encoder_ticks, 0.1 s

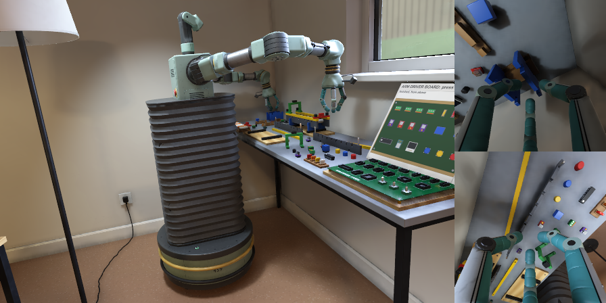R joints 107 53 -116 73 -107 98 -12, 553 -440 900, 0 0 -100, -100 0 0, 30, tips 0 -23 146, 20 11 146, -20 11 146. L joints 80 44 -79 47 -124 88 68, 661 460 820, 24 0 -97, 0 100 -1, 34, tips 0 26 147, 21 -12 147, -21 -12 147. Torso joints 288. Base. Camera -241 -1632 1093, 24 94 -24, 96 -27 -10
3268,2653,732,2884,833,3160,1907,30,0,-23,146,20,11,146,-20,11,146,2957,2543,1144,2586,638,3045,2821,34,0,26,147,21,-12,147,-21,-12,147,288,0,0,2048

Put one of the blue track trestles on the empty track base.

3268,2653,732,2884,833,3160,1907,30,0,-23,146,20,11,147,-20,11,147,2942,2547,1150,2599,636,3026,2838,34,0,25,147,22,-13,146,-22,-13,146,288,0,0,2048
